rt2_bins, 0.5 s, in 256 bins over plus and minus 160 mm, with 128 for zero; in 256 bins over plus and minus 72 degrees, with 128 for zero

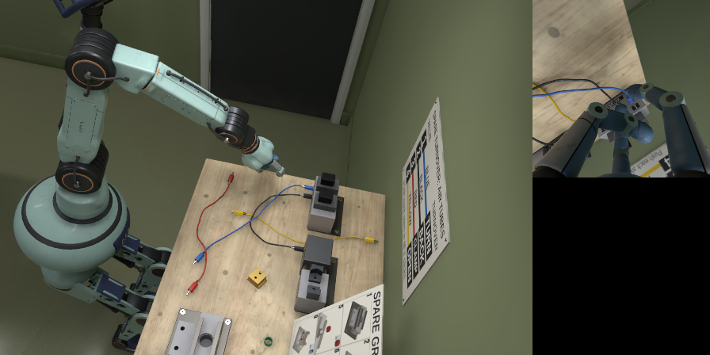R 478 100 102, 48 23 -85, 75 40 53, 29, tips 0 28 102, 17 9 146, -17 10 146. Camera 453 -812 1137, 1 65 -76, 99 10 10

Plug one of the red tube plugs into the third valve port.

0 60 123 124 127 130 191 203 128 128 128 128 128 128 128 128 128
